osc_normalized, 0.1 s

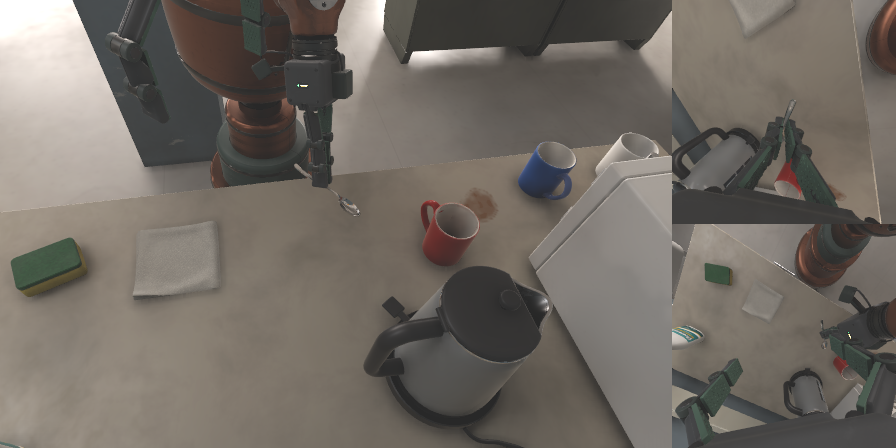R 371 -487 367, 0 0 -100, 0 100 0, 138. L 437 -351 145, 30 -27 -92, -14 94 -32, 6. Camera 675 -750 643, -27 53 -81, 84 54 8

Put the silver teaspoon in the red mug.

[0.000, 0.000, 0.000, 0.000, 0.000, 0.000, -1.00, 0.061, 0.024, 0.060, -0.031, 0.064, 0.084, 0.99]
